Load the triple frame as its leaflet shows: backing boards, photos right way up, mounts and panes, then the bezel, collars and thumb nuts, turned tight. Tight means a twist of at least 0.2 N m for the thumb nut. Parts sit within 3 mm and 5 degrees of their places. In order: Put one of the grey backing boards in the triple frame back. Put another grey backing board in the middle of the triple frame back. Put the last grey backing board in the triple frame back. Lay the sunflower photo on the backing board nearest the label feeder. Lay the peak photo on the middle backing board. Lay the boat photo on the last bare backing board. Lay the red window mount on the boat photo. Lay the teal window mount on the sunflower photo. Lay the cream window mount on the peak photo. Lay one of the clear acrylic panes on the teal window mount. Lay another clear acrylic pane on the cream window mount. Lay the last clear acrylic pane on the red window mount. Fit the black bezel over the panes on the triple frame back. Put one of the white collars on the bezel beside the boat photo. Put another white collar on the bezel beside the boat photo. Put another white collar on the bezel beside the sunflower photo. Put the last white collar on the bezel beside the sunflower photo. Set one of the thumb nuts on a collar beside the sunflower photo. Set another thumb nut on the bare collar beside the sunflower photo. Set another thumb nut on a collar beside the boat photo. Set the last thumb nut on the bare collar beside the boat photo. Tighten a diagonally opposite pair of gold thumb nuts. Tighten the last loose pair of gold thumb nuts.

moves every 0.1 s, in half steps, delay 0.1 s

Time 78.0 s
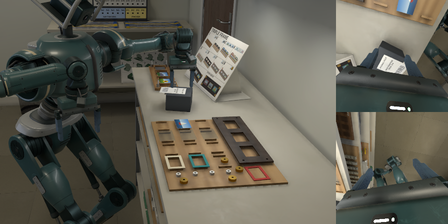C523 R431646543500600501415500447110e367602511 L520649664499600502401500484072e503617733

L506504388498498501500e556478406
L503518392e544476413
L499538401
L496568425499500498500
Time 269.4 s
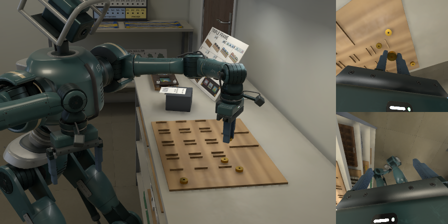C523 R442646483500600500416500446110e378601451 L552649546499600500453500412025e528608613

L474500613
L474504613
L475504611
L478500607
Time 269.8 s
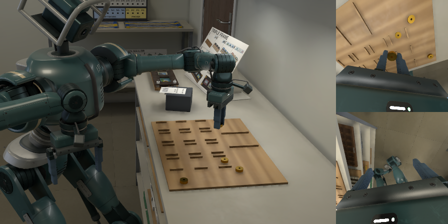C523 R442646483500600500416500446110e378601451 L547648569499600500453500412025e528610637

L478498607
L478498607
L475500611
L476500612
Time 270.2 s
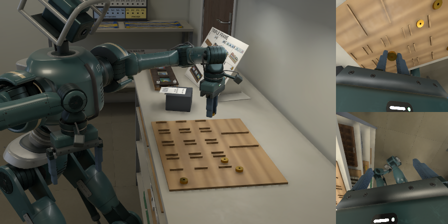C523 R442646483500600500416500446110e378601451 L543647592499600500453500412025e522611658

L476500612
L476500612
L474502613
L474498609
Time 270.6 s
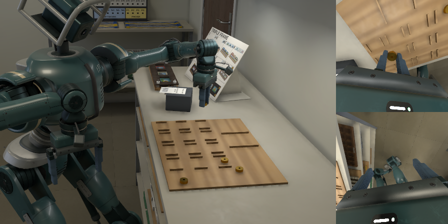C523 R442646483500600500416500446110e378601451 L538647615499600500453499412025e508612678

L478496607
L476494608
L474496612e407504550
L474500612e407508543
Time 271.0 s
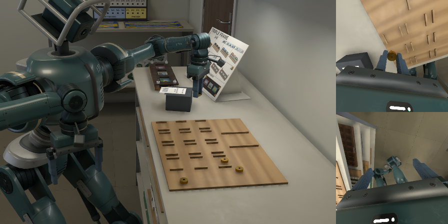C523 R442646483500600500416500446110e378601451 L533647638498600500453499412025e489612692

L477506610e408504531
L478508612e404482524
L475506615e403464518
L474502613e408460511
